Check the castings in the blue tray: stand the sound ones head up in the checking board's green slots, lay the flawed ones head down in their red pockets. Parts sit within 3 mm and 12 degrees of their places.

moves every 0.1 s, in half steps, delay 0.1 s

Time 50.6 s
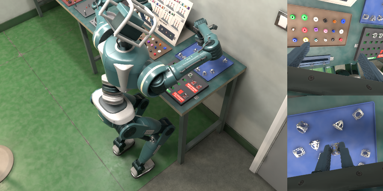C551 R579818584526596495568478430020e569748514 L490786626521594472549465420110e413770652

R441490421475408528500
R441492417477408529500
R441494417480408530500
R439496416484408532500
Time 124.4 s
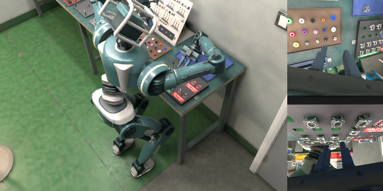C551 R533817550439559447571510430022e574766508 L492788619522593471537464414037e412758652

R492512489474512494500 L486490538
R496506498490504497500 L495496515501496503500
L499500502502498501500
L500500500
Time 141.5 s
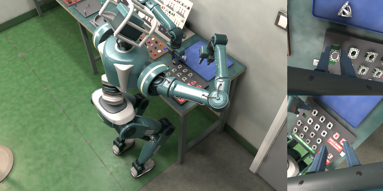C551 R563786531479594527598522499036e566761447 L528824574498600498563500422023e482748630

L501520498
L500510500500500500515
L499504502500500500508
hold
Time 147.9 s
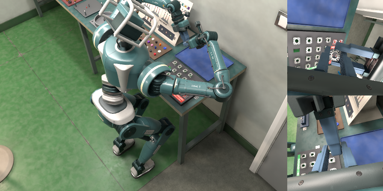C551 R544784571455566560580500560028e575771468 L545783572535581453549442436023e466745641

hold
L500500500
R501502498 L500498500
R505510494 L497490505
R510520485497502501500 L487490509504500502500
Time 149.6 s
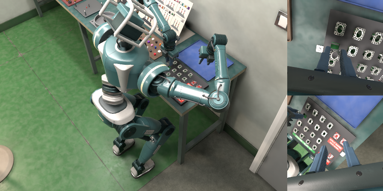C551 R563786531479594527598522498036e566763447 L519820567500600500563500422023e481737625

L500516500499500502500
L501532498496500503500
L503536499
L502528501
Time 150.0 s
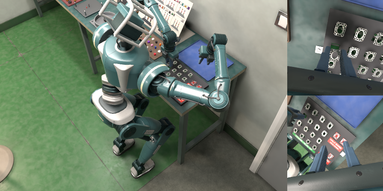C551 R563786531479594527598522498036e567763447 L519823567499600499562500422023e483739625

L500518500
L500510500500500500515
L500504500500500500508
hold
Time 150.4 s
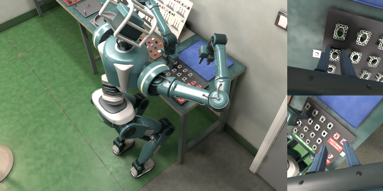C551 R563786531479594527598522499036e567763448 L519827567499600499562500422025e484742625

hold
R501500498 L500498500
R504500487 L500488500
R509498473 L500476500
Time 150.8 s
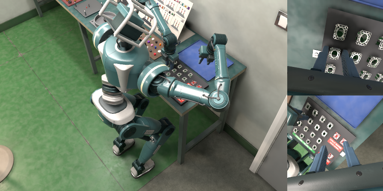C551 R563786531479594527598522499036e567763447 L519828567499600499562500422031e484742625

R513496460 L501462498499502502500
R516494450 L504452491500506504500
R518494446 L519440462497514510500
R518494446 L530434430495522515540
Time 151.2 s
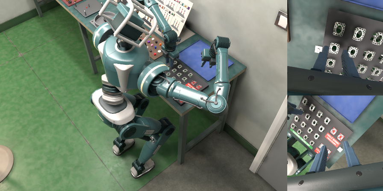C551 R565785523479594527598522499036e563764441 L520820567498600498561500421031e482739625

R520494447 L542440407491528518540e556502423
R518494451 L545448395490528520540e561508408
R513496460 L546456393491526518540
R510498471 L543460401490522515540
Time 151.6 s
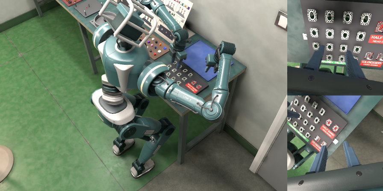C551 R569784512479594527598522499036e557765434 L528807549485599495545502411052e493739611

R505500485 L535468421493518510540
L526476444495512506540
L514488471496506503500
L504496491
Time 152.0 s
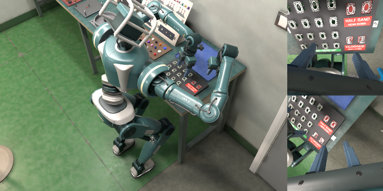C551 R570783508479594527598522499036e555765432 L535800532475597492532501405088e501743593

hold
hold
hold
hold
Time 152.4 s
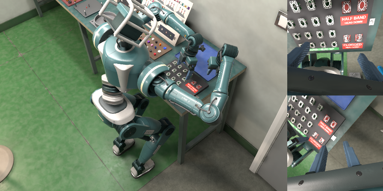C551 R570783508479594527598522499036e555765432 L536800531475597492532500405110e501743592

hold
hold
hold
hold
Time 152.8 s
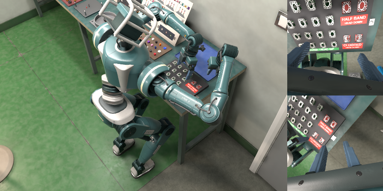C551 R570783508479594527598522499036e555765432 L536800531475597492532500405110e501743592

hold
hold
hold
hold
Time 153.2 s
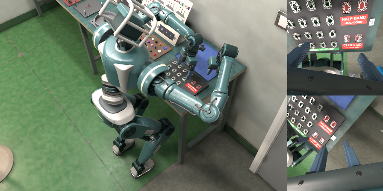C551 R570783508479594527598522499036e555765432 L536800531475597492532500405110e501743592

done
